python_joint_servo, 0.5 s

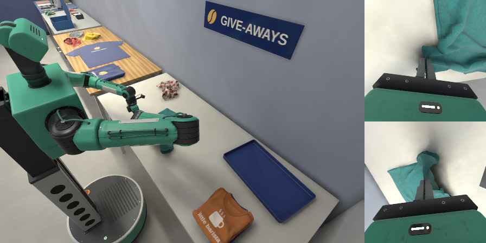R joints 93 37 -124 133 -138 73 19, 450 -150 120, 43 -1 -90, -90 -1 -43, 2. L joints 42 46 -68 115 61 -77 55, 459 150 38, 1 -24 -97, -12 -96 24, 4. Torso joints 705. Base. Camera 112 -840 950, 44 58 -69, 79 -61 0
right.servo_j([1.622, 0.652, -2.168, 2.328, -2.409, 1.269, 0.334])
right.gripper.move(0.002)
left.servo_j([0.738, 0.795, -1.192, 2.009, 1.066, -1.350, 0.967])
left.gripper.move(0.004)
torso.move(0.705)
base.move(0.000, 0.000, 0.000)

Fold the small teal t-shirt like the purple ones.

right.servo_j([1.476, 0.450, -2.177, 2.258, -2.514, 1.401, 0.489])
right.gripper.move(0.005)
left.servo_j([0.692, 0.931, -1.138, 1.992, 1.177, -1.231, 0.808])
left.gripper.move(0.002)
torso.move(0.708)
